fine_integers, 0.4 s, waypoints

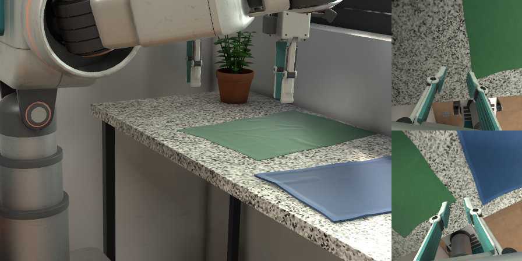R 516 -241 157, 0 0 -100, -31 -95 0, 32. L 513 134 123, 0 0 -100, -31 -95 0, 46. Camera -355 -1319 443, 50 82 -26, 86 -51 3
51576,-24114,15719,31001,-4964,-30,3189,51306,13397,12304,-31022,4945,9,4579

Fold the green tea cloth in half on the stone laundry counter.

50475,-21663,10892,28670,-12761,-28,2772,48939,9228,8958,-28698,12747,8,2763
